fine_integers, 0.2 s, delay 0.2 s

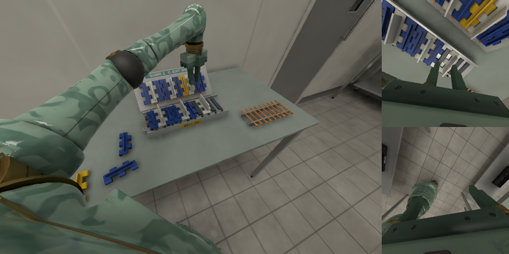R 382 -458 1100, 1 0 -100, 0 -100 0, 110. L 646 259 1044, 0 -1 -100, 94 -34 1, 28. Base. Head 26 49. Camera 149 33 1340, 59 29 -75, 44 -90 0
38246,-45823,109986,-31396,18,-83,11000,64625,25908,104356,25669,17948,-26,2802,0,0,0,4514,8482

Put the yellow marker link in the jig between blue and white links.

38271,-45755,110009,-31402,14,-84,11000,64646,25988,104330,25677,17963,-22,2802,5292,-7973,1871,4508,8479
